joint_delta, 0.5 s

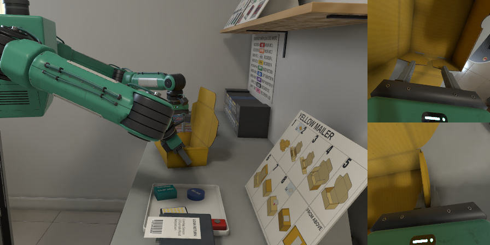R joints 69 33 -98 108 31 -74 89, 597 -103 27, 57 -1 -82, -2 -100 0, 9. L joints 64 30 -72 93 67 -94 -31, 605 127 79, 2 0 -100, -100 -2 -2, 67. Torso joints 652. Base. Camera 278 -1143 457, 27 93 -25, 96 -27 3

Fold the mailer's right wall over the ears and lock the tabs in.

R484494494479483517503499 L487496492484498511493503 T497 B500500500
